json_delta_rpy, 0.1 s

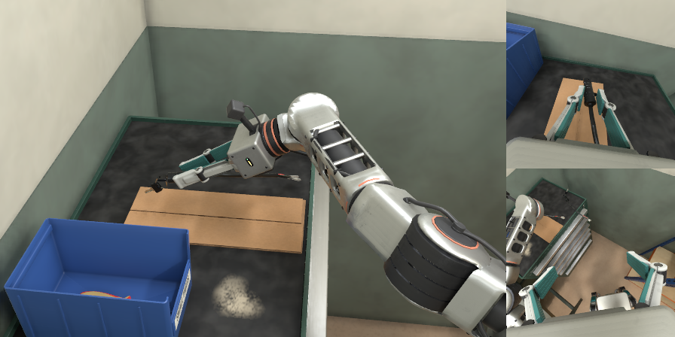R 469 100 329, 56 -4 -83, -2 -100 4, 144. L 923 451 96, 65 56 -52, 66 -75 0, 28. Camera 185 873 732, 63 -49 -60, -62 -79 0

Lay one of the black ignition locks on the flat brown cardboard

{"left": {"position": {"x": -2.2, "y": 11.5, "z": -0.8}, "rotation": {"roll": 0.0, "pitch": 0.1, "yaw": 0.6}, "grip": 0.00}}
